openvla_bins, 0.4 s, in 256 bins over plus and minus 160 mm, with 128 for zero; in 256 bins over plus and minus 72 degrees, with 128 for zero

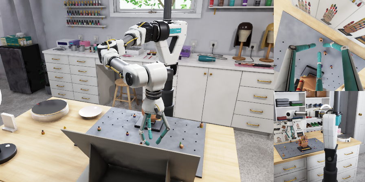R 63 205 824, 1 91 41, -94 -13 31, 32, tips 0 -22 200, 19 11 200, -20 11 199. Base. Camera 611, -1 -92 -40

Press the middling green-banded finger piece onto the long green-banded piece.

127 142 128 128 128 128 46 128 128 128 128 128 128 128 128 128 128 128 128
